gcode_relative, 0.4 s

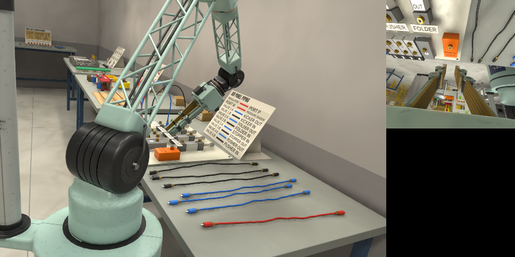R 613 -103 153, -24 64 -73, -93 -37 -3, 30. Base. Camera -617 -176 534, 96 -1 -29, 3 -99 13

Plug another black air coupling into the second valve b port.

G91 G1 X-94.8 Y16.0 Z-26.5 A0.9 B0.4 C12.2 S29.6
